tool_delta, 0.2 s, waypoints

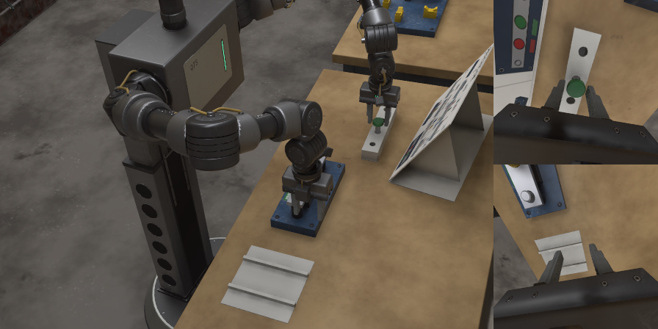R 43 1123 1077, 0 100 0, 92 0 -39, 50. L 285 1219 1534, 0 100 0, -92 0 40, 40. Base. Camera 1304, -6 66 75, 100 10 0

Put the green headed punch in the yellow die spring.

R500500500 L500501500500500500460 B500500500
